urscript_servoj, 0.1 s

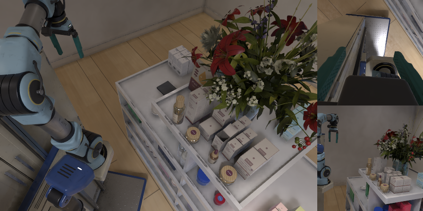R joints 10 -15 22 98 6 96 13, 433 -22 249, 0 0 -100, 0 -100 0, 80. Torso joints 730. Camera -168 -500 809, 59 12 -80, 20 -98 0
servoj([0.1670, -0.2670, 0.3913, 1.7042, 0.1015, 1.6839, 0.2239])
rq_move(0)
set_torso([0.730])

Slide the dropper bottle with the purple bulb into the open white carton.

servoj([0.1785, -0.2736, 0.3585, 1.7169, 0.0953, 1.6809, 0.1876])
